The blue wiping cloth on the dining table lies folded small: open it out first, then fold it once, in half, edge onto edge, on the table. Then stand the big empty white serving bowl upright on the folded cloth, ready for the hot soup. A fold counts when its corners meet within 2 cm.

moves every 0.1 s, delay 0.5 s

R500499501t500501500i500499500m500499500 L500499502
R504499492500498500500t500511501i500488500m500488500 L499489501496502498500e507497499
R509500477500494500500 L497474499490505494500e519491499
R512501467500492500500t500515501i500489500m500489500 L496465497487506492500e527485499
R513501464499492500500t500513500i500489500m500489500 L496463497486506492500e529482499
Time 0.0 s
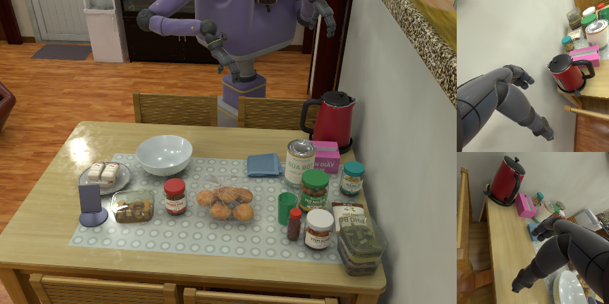C536 R499694656501600501565500424083t517489604i526592607m507592607e414652702 L597657685500600501435499576082t517511604i526408607m507408607e592666755

R513501465499492500500t500513500i500488500m500488500 L496464498486507492500e529481499
R513501465499492500500t500513500i500488500m500488500 L496464499486507492500e528479499
R513501465500493500500t500505500i500489500m500489500 L496463498486507492500e528476500
R513500465500493500500t500503500i500495500m500495500 L496463498486507492500e527473501
R513501465499492500500t500502500i500496500m500496500 L496464498486507492500e526472503
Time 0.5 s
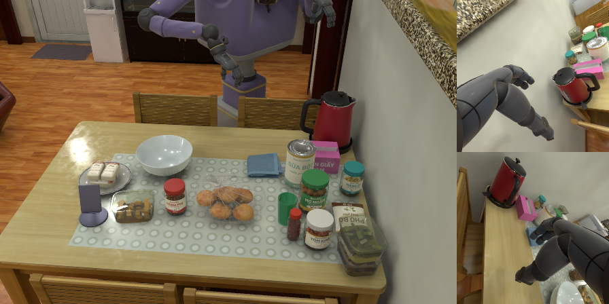C536 R503695645501600501571500430062t517502606i526580607m507580607e417649692 L595647683508599486441516579082t517511604i526408607m507408607e599662754

R513501465499491500500 L496464498486507491500e525470504
R514500466499492500500i500496499m500498499 L497465498486506491500e523470504
R514500466499492500500t500507499i500494498m500497499 L496464498486507492500e516477503
R510500476500494500500t500501500i500501500m500501500 L497474499490505495500e508488502
R505499490i500501500m500501500 L499487500495502498500e503496501
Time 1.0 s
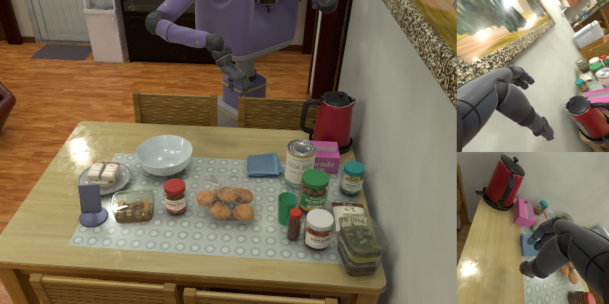C536 R511697623500600501582500442034t517515606i526565607m507565607e430649676 L593625680521588456458548577082t517511604i526408607m507408607e618647755

hold
R499498502
R499497501499500500500
R500498501
hold
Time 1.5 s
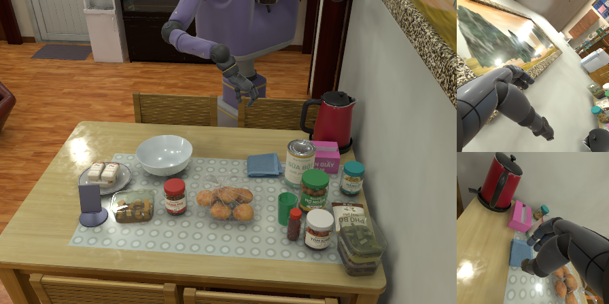C536 R517698608500600501588500452028t517519605i526562606m507562606e444654670 L592610677525575438471567569082t517511604i526408607m507408607e625637756

L501498503
hold
hold
hold
L506516502502500506500
L512533501504499513500
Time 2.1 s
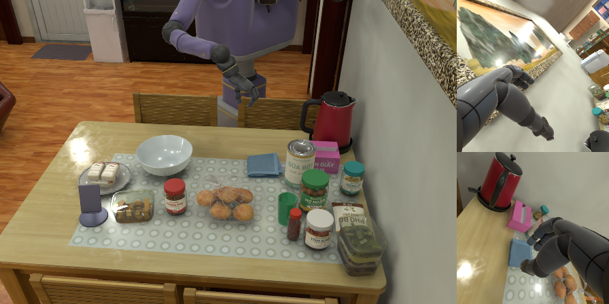C536 R517698608500600500588500452030t517517606i526563606m507563606e444654670 L592610677525574438471567569082t517511604i526408607m507408607e625637756

L515541502504498516500
L514542503504497516500
L512543505504496516500
L511544507505496516500e499527521
L511545509505496516500e499525523
L511546510505495515500e497526524
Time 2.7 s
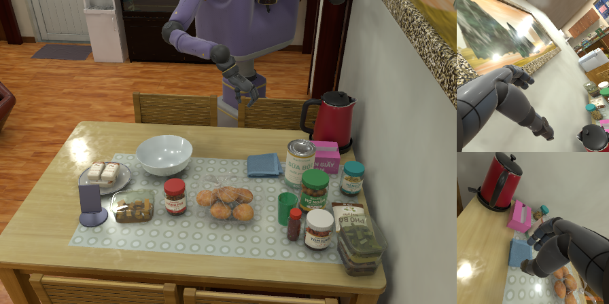C536 R517698608500600500588500452030t517517606i526563606m507563606e444654670 L595620678516579441463560571082t517511604i526408607m507408607e625646761

L510546512505495515500
L509546514505494514500
L507545516505494513500
L506545518505494513500
L505545520505494513500e494518528
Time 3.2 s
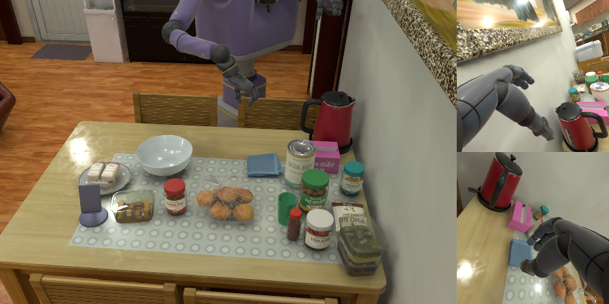C536 R517698608500600500588500452030t517517606i526563606m507563606e444654670 L601645681495586449442539571082t517511604i526408607m507408607e624662773

L504545522506493512500e494516528
L503543523506493511500e492515528
L502542525506493511500e491514528
L500541527506493511500e491513529
L499541528506493510500e491511529
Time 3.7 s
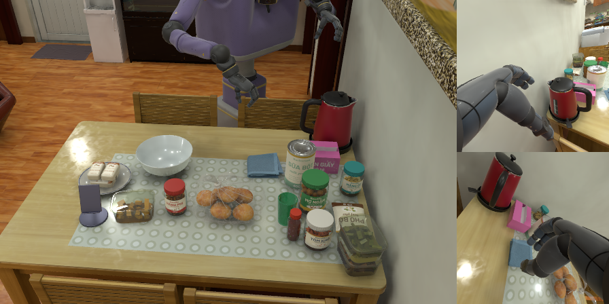C536 R517698608500600500588500452030t517517606i526563606m507563606e444654670 L605671689478587456427515567082t517511604i526408607m507408607e620674788

L498540529506493510500
L498536529506493509500
L498522519
L500506507501499501500
hold
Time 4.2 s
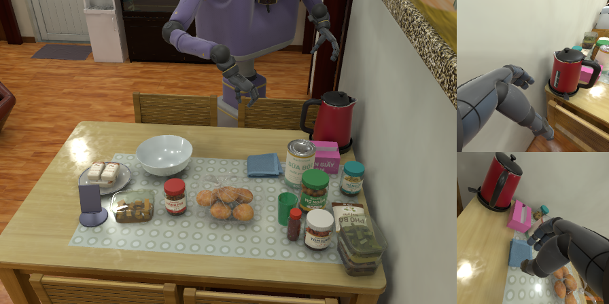C536 R517698608500600500588500452030t517517606i526563606m507563606e444654670 L605695702465585462418491557082t517511604i526408607m507408607e615682804

hold
hold
L499499501
hold
L500500501
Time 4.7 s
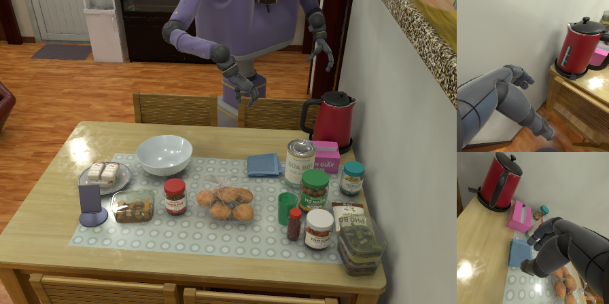C536 R517698608500600500588500452030t517517606i526563606m507563606e445654670 L604707711459584465416479549082t517511604i526408607m507408607e612684812

Re501503499 L500502501e497505499
R500497501 L500504501e494509499
Re500504498 L500505502e494511499
Re500504498 L500506502e496510499
Re500506498 L500508501e496512499
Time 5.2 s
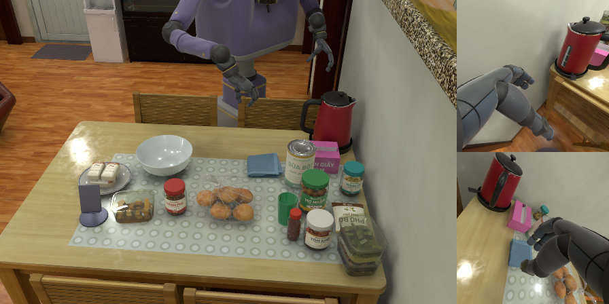C536 R517698608500600500588500452030t517517606i526563606m507563606e444654670 L604707711459584465416480549082t517511604i526408607m507408607e612684812

Re499507497 L500509501e496513498
Re499508497 L500511501e496515499
Re499508497 L500512501e496516499
Re499509496 L500513501e496517499
Re499510496 L500514502e496519499
